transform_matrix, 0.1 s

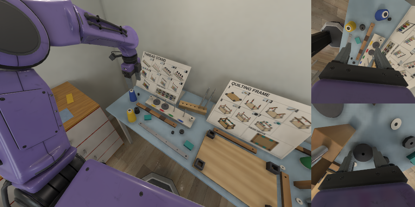R 284 -654 818, 0 0 -100, -82 -57 0, 54. L 520 279 1082, 0 0 -100, 100 -9 0, 69. Base. Camera 123 24 1442, 61 21 -76, 32 -95 0
right matrix: 0.573 -0.819 0.000 0.284 -0.819 -0.573 -0.003 -0.654 0.003 0.002 -1.000 0.818; gripper: 0.054
left matrix: 0.088 0.996 0.000 0.520 0.996 -0.088 0.004 0.279 0.004 -0.001 -1.000 1.082; gripper: 0.069
base: 0.000 0.000 0.000

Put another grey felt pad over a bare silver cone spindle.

right matrix: 0.573 -0.820 -0.001 0.274 -0.820 -0.573 -0.002 -0.630 0.002 0.002 -1.000 0.841; gripper: 0.044
left matrix: 0.087 0.996 0.000 0.520 0.996 -0.087 0.003 0.280 0.003 -0.001 -1.000 1.082
